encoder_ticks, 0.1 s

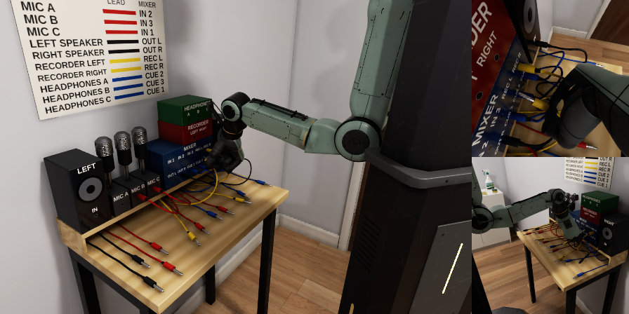R joints -41 -3 103 -12 -82 112, 444 292 98, 9 60 -79, 47 -73 -50, 0, tips 22 46 128, 25 66 130, 8 54 75, -14 52 67. Torso joints 789. Base. Camera -464 469 539, 88 -25 -39, -27 -96 2
1577,2012,3217,1916,1112,3318,0,22,46,128,25,66,130,8,54,75,-14,52,67,789,0,0,2048

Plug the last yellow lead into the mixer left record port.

1574,2014,3207,1905,1120,3339,0,23,55,124,27,58,126,8,54,75,-14,52,67,789,0,0,2048
